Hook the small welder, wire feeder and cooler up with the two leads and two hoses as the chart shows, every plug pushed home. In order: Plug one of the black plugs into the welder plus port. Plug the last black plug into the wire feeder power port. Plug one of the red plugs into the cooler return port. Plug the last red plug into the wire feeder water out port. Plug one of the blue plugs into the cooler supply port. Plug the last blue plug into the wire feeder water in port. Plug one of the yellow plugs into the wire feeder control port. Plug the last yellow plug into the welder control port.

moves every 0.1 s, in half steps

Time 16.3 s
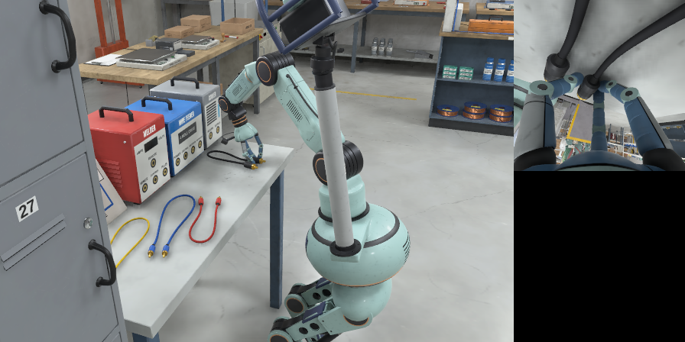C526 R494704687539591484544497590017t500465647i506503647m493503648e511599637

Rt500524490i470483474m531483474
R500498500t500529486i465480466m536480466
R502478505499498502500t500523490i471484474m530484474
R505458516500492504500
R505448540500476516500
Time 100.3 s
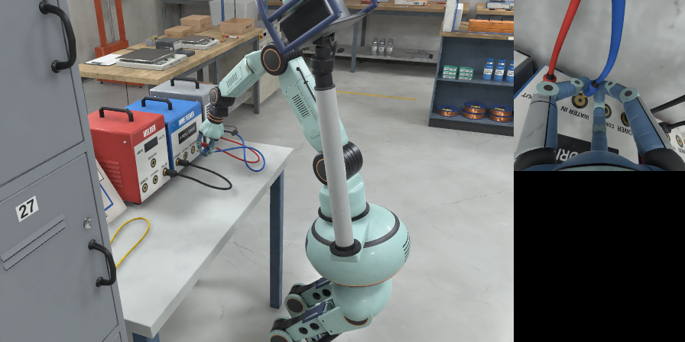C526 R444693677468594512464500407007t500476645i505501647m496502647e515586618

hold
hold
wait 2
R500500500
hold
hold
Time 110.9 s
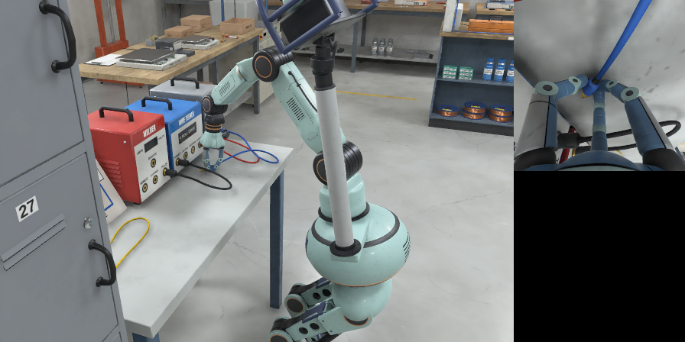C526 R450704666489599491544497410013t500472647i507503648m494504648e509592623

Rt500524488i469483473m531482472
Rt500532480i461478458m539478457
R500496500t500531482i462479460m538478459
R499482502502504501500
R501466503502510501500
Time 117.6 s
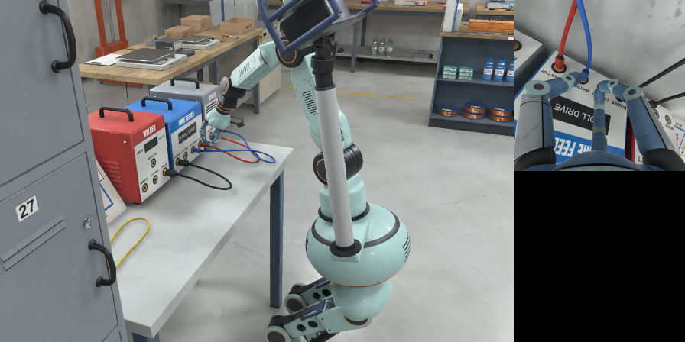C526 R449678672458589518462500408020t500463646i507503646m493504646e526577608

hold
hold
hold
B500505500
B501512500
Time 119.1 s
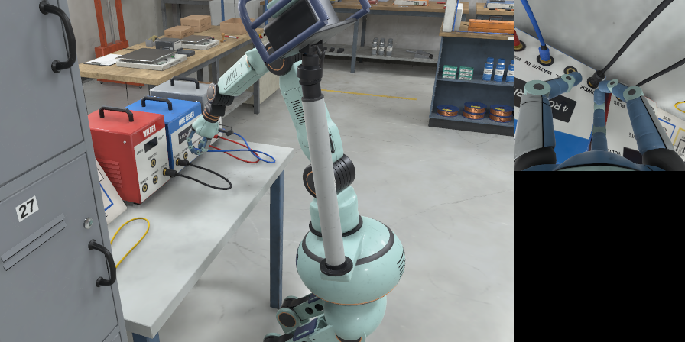C526 R439678652458589518462500408020t500463646i507503646m493504646e517577588

hold
hold
hold
hold
R499500497
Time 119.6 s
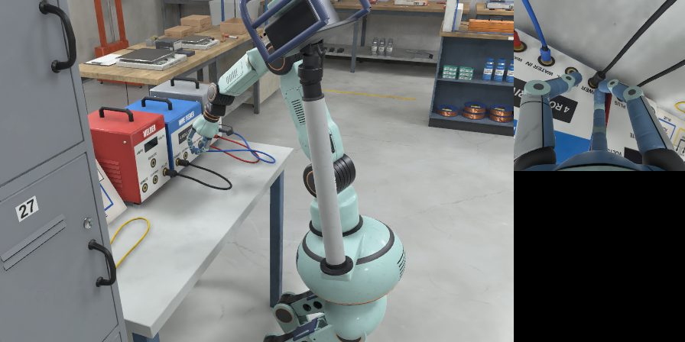C526 R439678652458589517462500408020t500463646i507503646m493504646e517577588

R496502475498494499500
R492502449497486496500
R484504422496478495500
R476504399492470493500
R469504388493464492500
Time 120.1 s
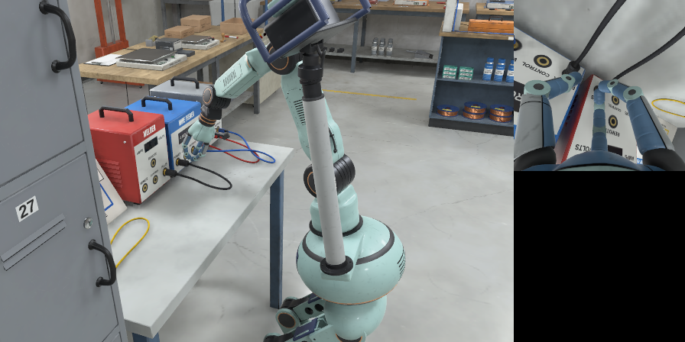C526 R436679636459591508477498403020t500463646i507503646m493504646e518576584

R464504384493458492500
R462502387492456493500
R461502389492456493500
R459504390495454493500
R457506389495452493500
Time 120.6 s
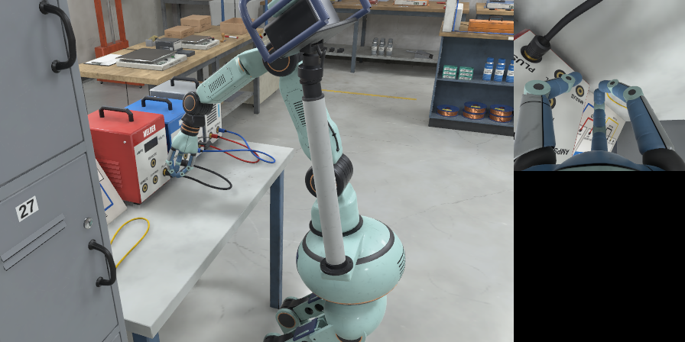C526 R426680605467594489516494401020t500463646i507503646m493504646e514576580

R456506390494450494500
R454506389494450494500
R453504391496452495500
R453504391496452495500
R453504391497452498500
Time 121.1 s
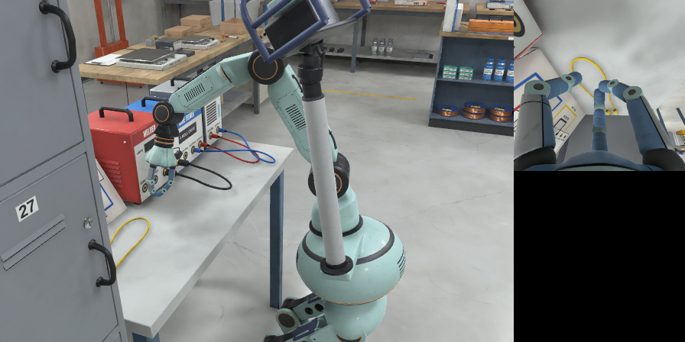C526 R414681575481595475557489419020t500463646i507503646m493504646e502582577

R453506391496452500500
R454506389497452501500
R451508390497454501500
R451508388499456502500
R450510389498458503500
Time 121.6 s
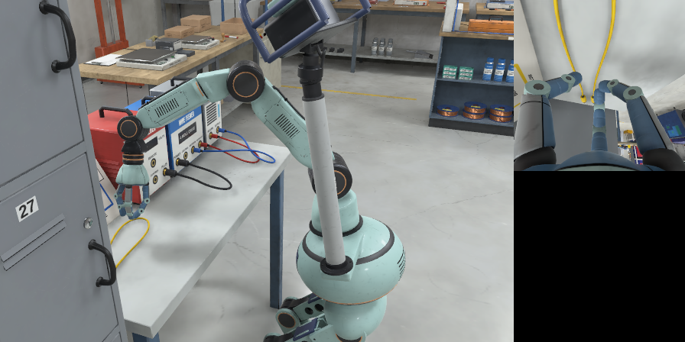C526 R402683544495595468586488451020t500463646i507503646m493504646e486592569

R452510389497462505500
R454512389498464508500
R456514390497466510500
R459516397497470510500
R464522409498476508500
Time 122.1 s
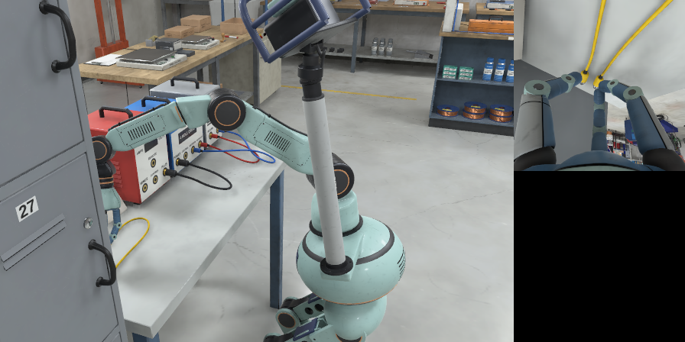C526 R390686515500594466598494483020t500463646i507503646m493504646e472608555

R471526424498482508500
R479532447497488505500
R486532472499494502500
R492522489
R499508497499500502500
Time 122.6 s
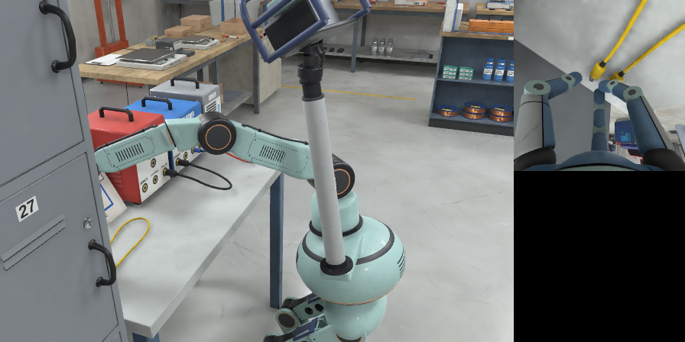C526 R385694502501594466600496493020t500463646i507503646m493504646e466620548

hold
hold
hold
hold
R507524499500498500500
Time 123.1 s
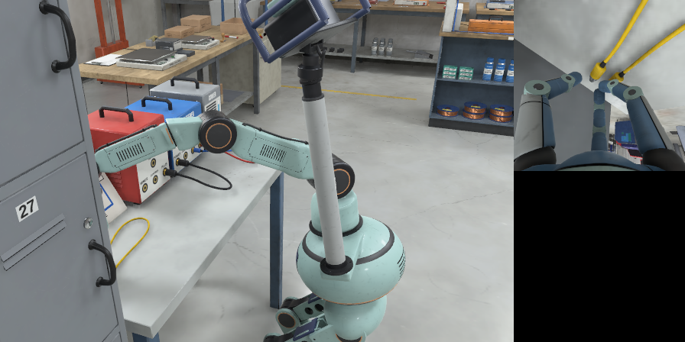C526 R385694502500594465600497493020t500463646i507503646m493504646e467619548

R514546499500496500500
R513550498
R505540498
R503524499
hold
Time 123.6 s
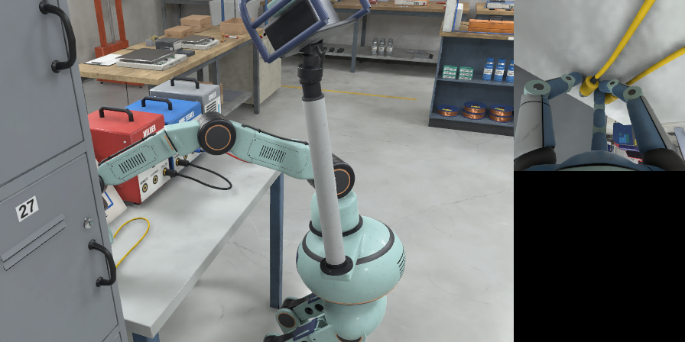C526 R387704502501594465600497494019t500463646i507503646m493504646e466620548

hold
R500500504t500504500i497499500m503498500
R501500507
Rt500504500i497499500
Rt500504500i497499500
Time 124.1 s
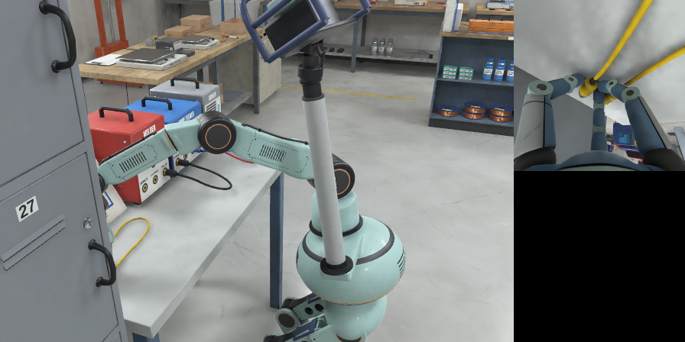C526 R387704503501594465600497494016t500467646i506502647m493503648e466620548

Rt500504500
Rt500504499i493497496m509496495
Rt500517494i478488483m524487482
R500498500t500529486i466482467m535481466
R498480503t500525489i469484472m532483471
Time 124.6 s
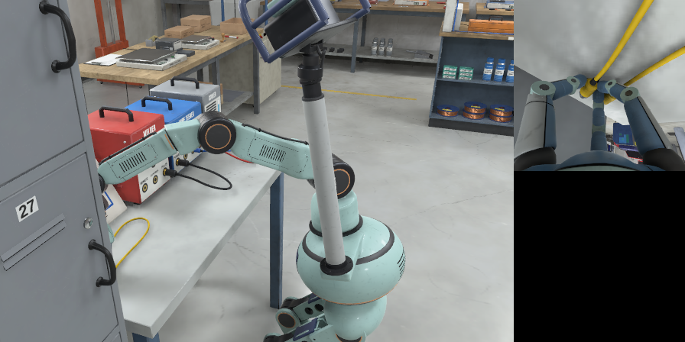C526 R387704503501594466600497494010t500471645i505501646m495501646e466620548

R499458511499502502500t500522490i471485475m530485475
R499436534500510504500t500522491
R499426559500516504500
R502424579500520504500t500523490i470484473m531484473
R506430588500524504500t500522491i471485475m529485475
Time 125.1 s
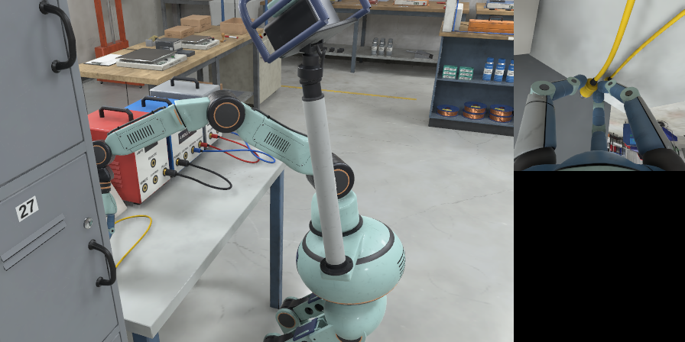C526 R387686517492594465598501481010t500471645i505501646m495501646e473608555

R513440592499526502500
R519448598500528500500
R526456602500530500500t500523490i470484473m531484473
R530462602500532500500t500526488i467482469m534482468
R535468602500532500500t500523490i470484473m531484473
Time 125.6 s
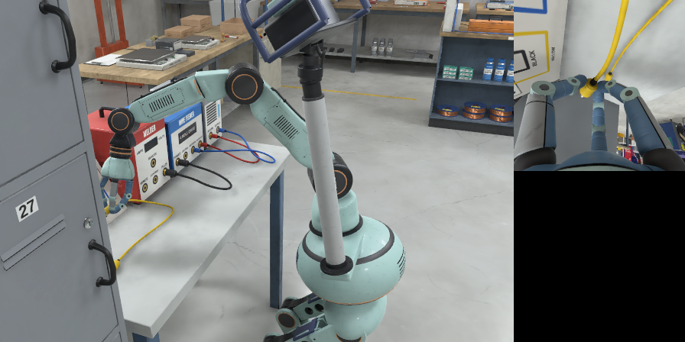C526 R393673544482593468589502455010t500471645i505501646m495501646e486592568

R539474602501534498500t500526488i467483469m534482468
R544478602501536498500t500529486i464481464m536481464
R544480601501536498500t500531484i463480461m537480461
R545482599502536501500
R545488599502538501500
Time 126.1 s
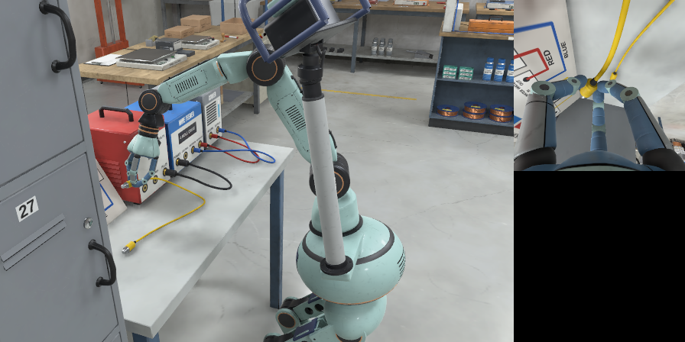C526 R405668572472593476569502428010t500471645i505501646m495501646e502581575

R547492600501538498500t500530485
R549492601501538498500
R547496600502540501500
R545498599502540501500
R546502597502540501500
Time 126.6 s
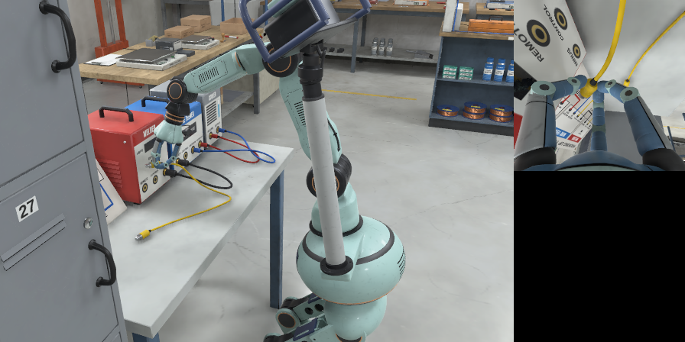C526 R417667599464592487538502407010t500471645i505501646m495501646e514576578

R548504598502540501500
R548506598502540501500
R549508596503540499500
R549512596503540499500
R549516596502538501500
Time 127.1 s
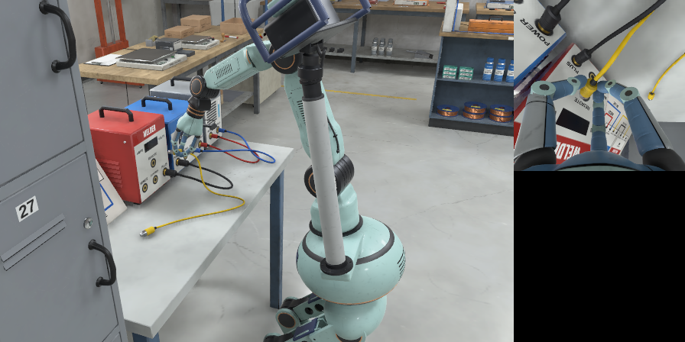C526 R430669626461592502501503400010t500471645i505501646m495501646e520574580

R548520598503536499500
R546524597501536498500
R543534595499534497500
R542544592500532496500
R532560582497528494500
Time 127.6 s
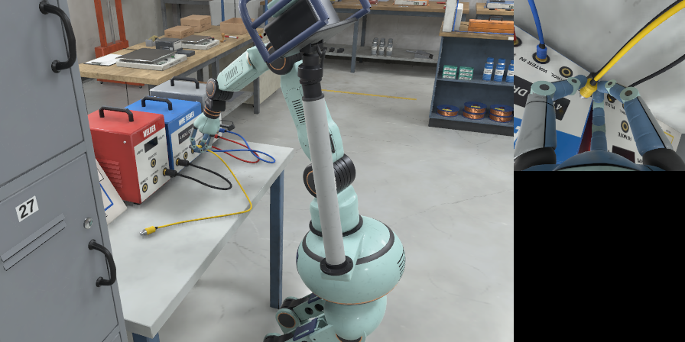C526 R443678652465593513470502405010t500471645i505501646m495501646e517577587

R515572568495522493500
R491570548496512495500
R474554534499506497500
R469532522
R470514513500500500500
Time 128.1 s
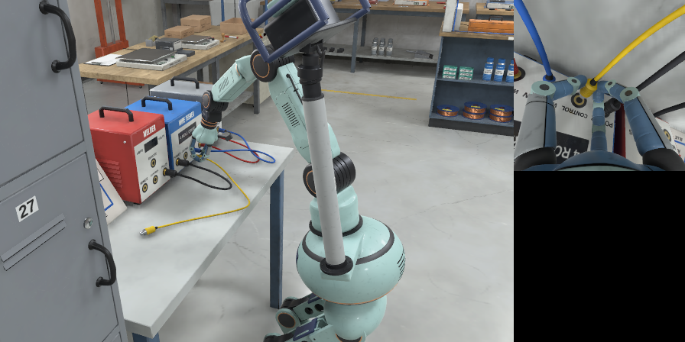C526 R439692663469594513462500407010t500471645i505501646m495501646e507585600

R483504506t500528487i465482466m535481465
R494500503t500522491i470485474m530484474
Rt500521491i471485475m529485475
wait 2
R497498501
R494496503500498500500
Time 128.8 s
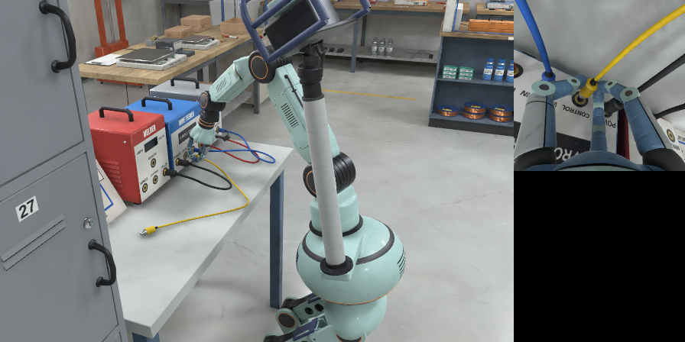C526 R437692663469594513462500407010t500471645i505501646m495501646e506587601

R490498506
R488500505
R488500505
R488500505
hold
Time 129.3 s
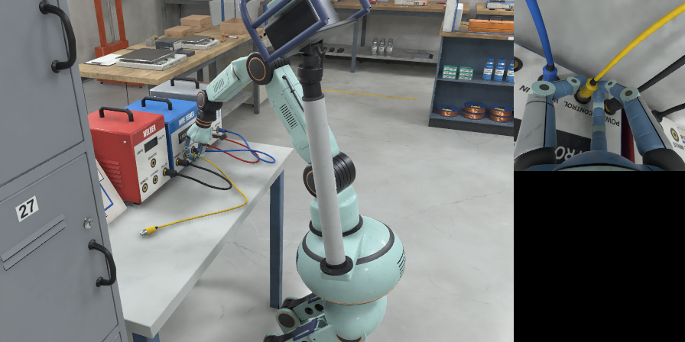C526 R434692665469594512463500407010t500471645i505501646m495501646e504588602

R497500501
Rt500524489i468483471m532483470
Rt500527487i465482466m535481466
Rt500530485i463480461m537480461
R494498503
R488498505
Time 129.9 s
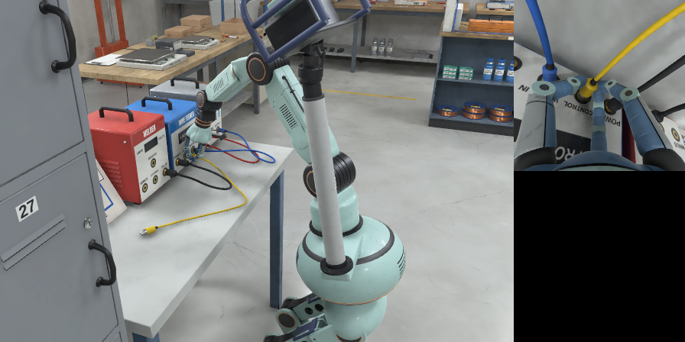C526 R434692665469594512463500407010t500471645i505501646m496501646e504589602

R485498506
R484498507
R482498508
R479498509
R482498508
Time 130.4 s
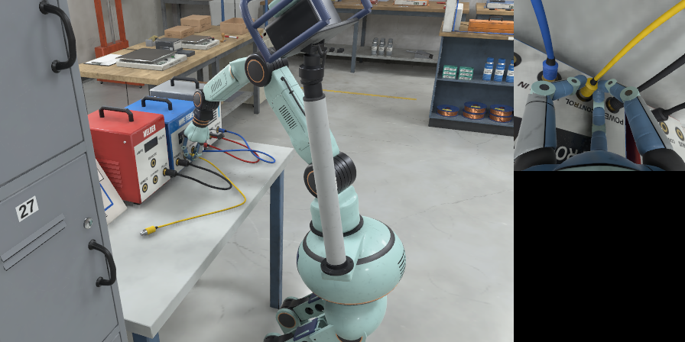C526 R431692666470595512463500407010t500471645i506500646m497501646e502590604

hold
R494498503
R499498502
R503498499
R505498498
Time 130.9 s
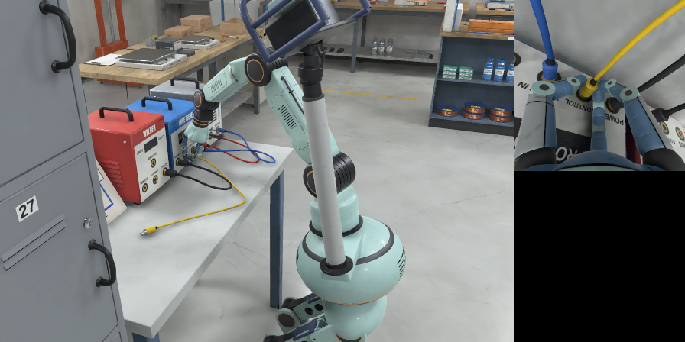C526 R432692666469594512463500407010t500471645i505500646m496501646e503589603

R505498498
R505498498
hold
hold
Rt500493500i494498495m507498495
Rt500490500i501502499m499502499
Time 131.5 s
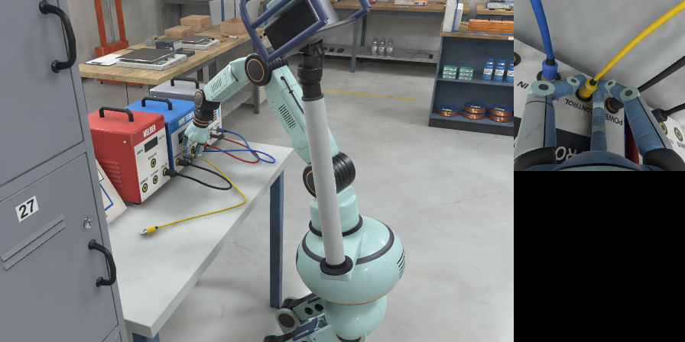C526 R432692665469594512463500407013t500468645i506501646m495501646e503589603

Rt500488500i500502499
Rt500493500
Rt500500501
Rt500503501
Rt500503501m502500499
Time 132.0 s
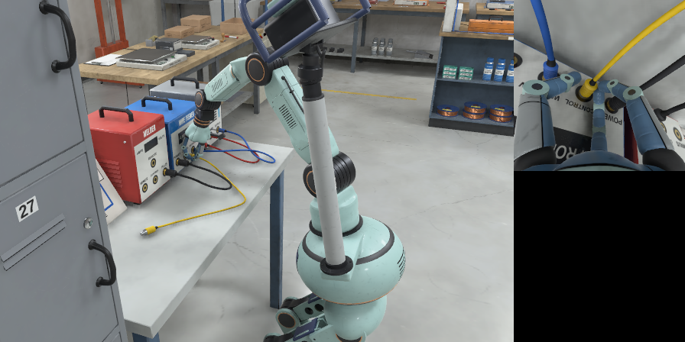C526 R433692665469594512463500407020t500462646i507503646m493503646e503589603

hold
hold
hold
R510484487
R518466471500498500500
R522462441500492500500
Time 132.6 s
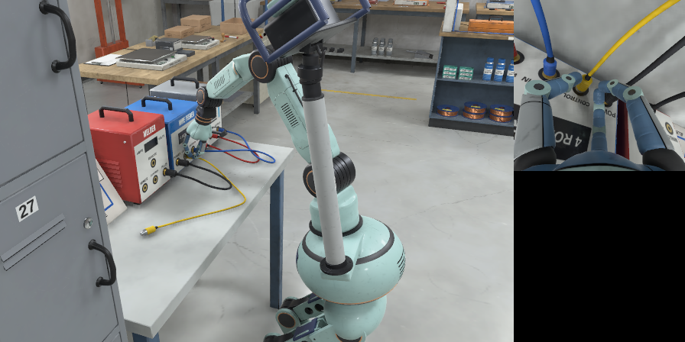C526 R435687661468594512464500407019t500463646i507503646m493503646e506586600

R521468413499486497500
R512476397497478496500
R502486391497472498500
R490494387497468498500
R484496386497466498500
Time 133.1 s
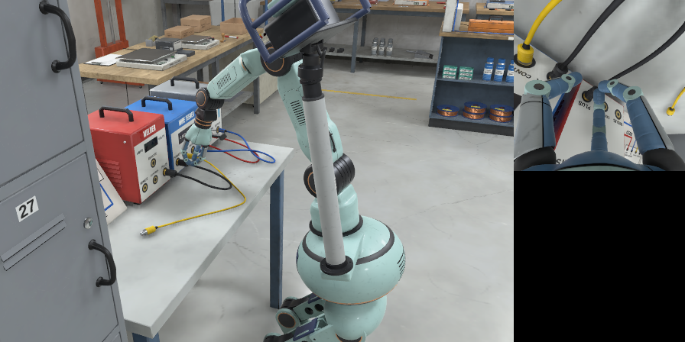C526 R436683632468595504487499401019t500463646i507503646m493503646e514577586

R478498389498464499500
R472498390499462502500
R468500390499460502500
R466502389499460502500
R464504393498460503500
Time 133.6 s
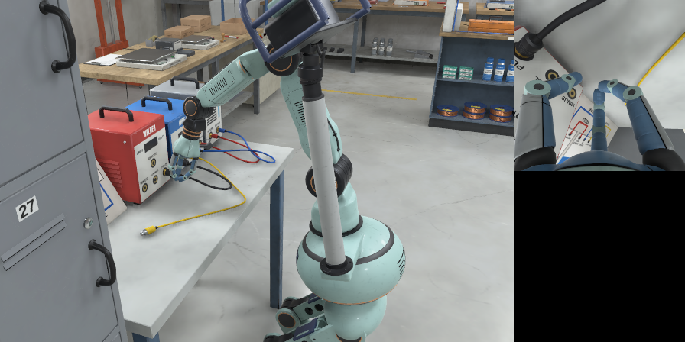C526 R428682602468594493522500403019t500463646i507503646m493503646e516576579

R462504392498460503500
R462508392496462503500
R464510393496462503500
R466514396498464503500
R471520401496468503500
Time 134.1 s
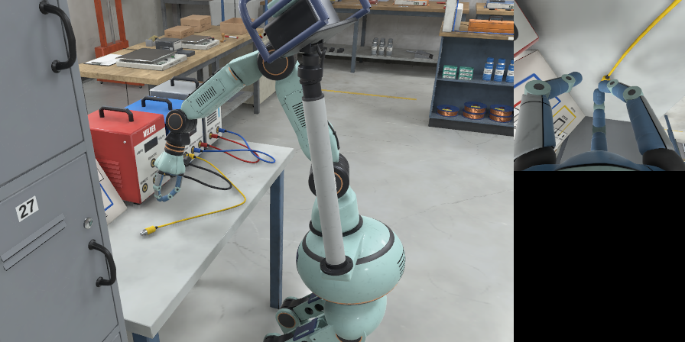C526 R419685573471594481554500416019t500463646i507503646m493503646e510577576

R474526415496474500500
R479532431497478498500
R487536454499486497500
R494534474499492497500
R497522489
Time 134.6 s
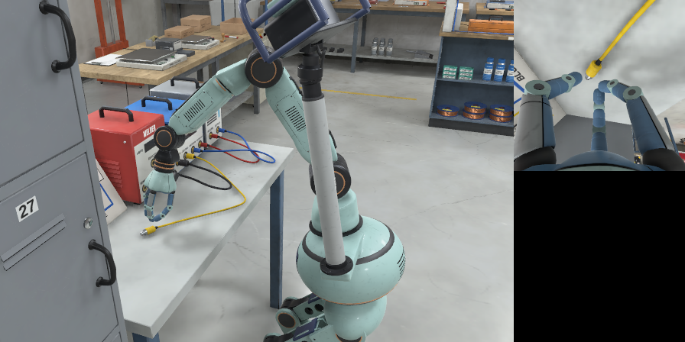C526 R416694559476594476566498425019t500463646i507503646m493503646e501582573

R499508497
hold
hold
R498524499500502500500
R497548496500504500500
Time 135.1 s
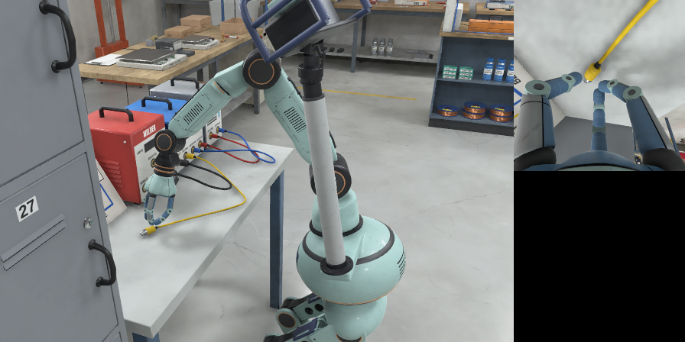C526 R415697559476594476565497424019t500463646i507503646m493503646e499583573

R498552495498504499500
R499540497
R500520500
R500506500
hold
Rt500500501
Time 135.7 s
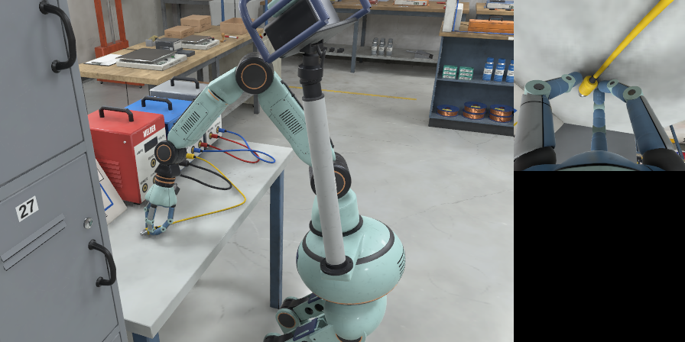C526 R415704558476594476564497423019t500463646i507503646m493503646e494586573

Rt500504501i497499501m503499501
hold
R500502500t500506500
Rt500506500
Rt500506499
Rt500507497i490495494m512494493
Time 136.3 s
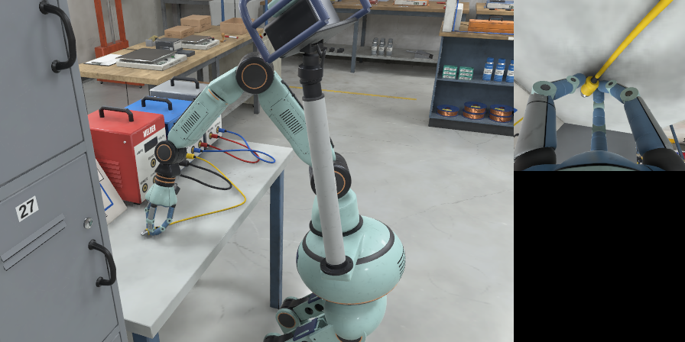C526 R415704559475594476564497423014t500469647i506503647m493503648e494586573

Rt500520491i475486480m527486479
Rt500530485i465480465m537479463
R498498499t500530485i464480464m537480463
R501480503502502501500t500524489i470484473m531483472
R501458510501506503500t500522490i472485475m530484474
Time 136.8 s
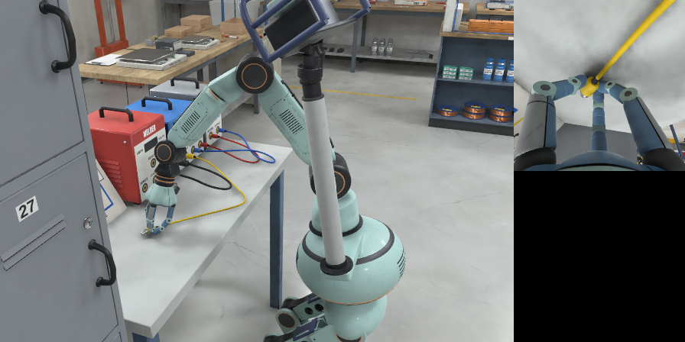C526 R415703559475594476563497423010t500471646i504501646m494502647e495585573

R508442530501518503500
R514438553503532504500
R521450574503546502500t500524490i470484473m532483472
R523468586503554499500t500527487i467482468m535482467
R523482593502560497500t500530485i465481463m537480462
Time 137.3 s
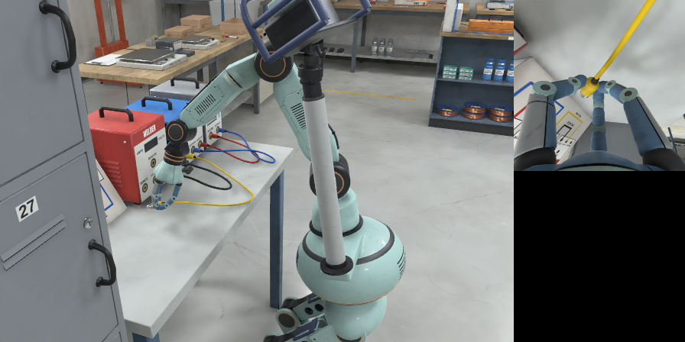C526 R419689574467594488535500406010t500471646i504501646m494502647e508578575

R523492593500560496500t500531484i464480461m538479460
R523498593500560496500
R521504594502560497500
R514512593503556499500
R503516589503550499500
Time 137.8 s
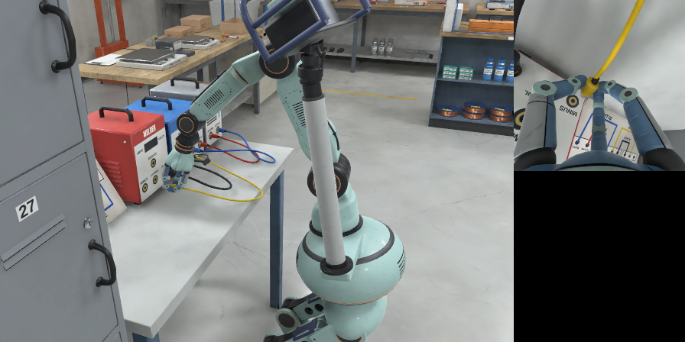C526 R425689600467594506480499402010t500472645i504501646m495501647e511577578

R482518573503536499500
R464518551502522501500
R461512533
R469504519
R482500508t500529486i466481465m536481464
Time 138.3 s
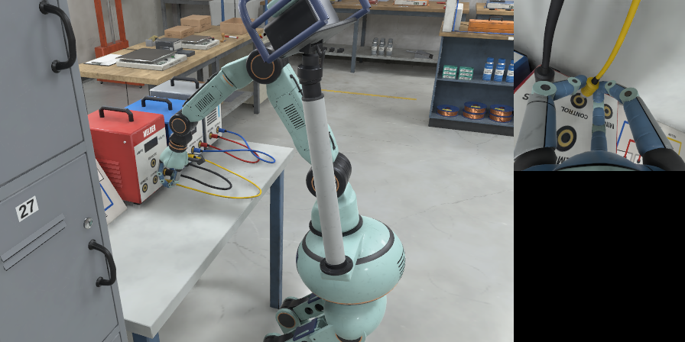C526 R417693613469594512463500407010t500472645i504501646m495501647e503582582

Rt500523490i471484474m531484473
Rt500522490i472485475m530484474
hold
hold
R494500503500502500500
R484498507500504500500
